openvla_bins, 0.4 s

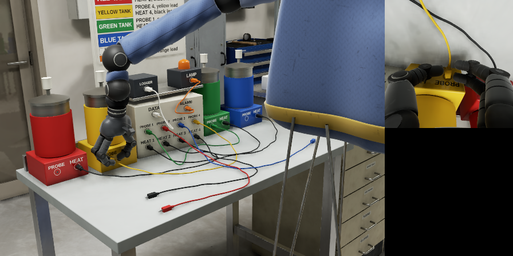R -265 112 1524, -11 89 44, -71 23 -66, 20, tips 0 -22 159, 15 20 160, -15 20 160. Base. Camera 575, -3 -96 -28

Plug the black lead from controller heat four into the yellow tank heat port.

130 123 124 128 128 128 33 128 128 128 128 128 128 128 128 128 128 128 128
